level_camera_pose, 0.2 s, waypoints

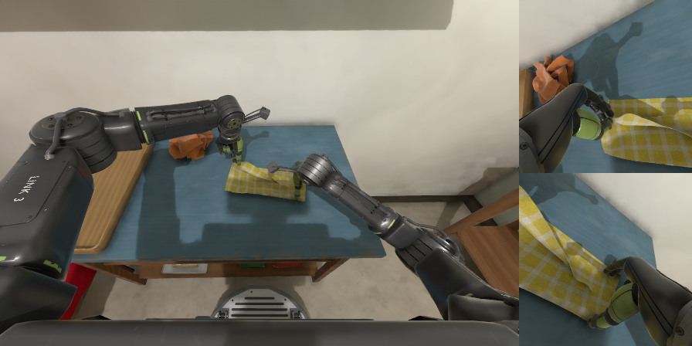R 132 555 385, -1 100 -5, 16 5 99, 89, tips 15 -4 125, 24 98 125, 7 101 125, -10 40 66, -21 39 59. L -75 499 448, 12 94 -32, 34 -34 -88, 0, tips 16 -42 123, 24 -55 125, 5 -55 124, -10 -43 56, -22 -42 51. Base. Head 0 51. Camera 1332, 0 78 62, 100 0 0
R533639346499600495516505599089t500500500i500500500m500500500r500500500l500500500 L481625362512594468534466412000t500500500i500500500m500500500r500500500l500500500 B500500500 E500500

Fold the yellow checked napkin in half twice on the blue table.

R533638346499599489516511598082t500504500i500497501m500496501 L481626363513593467534464413000t500491497i499505498m501503498l501501501 E500499
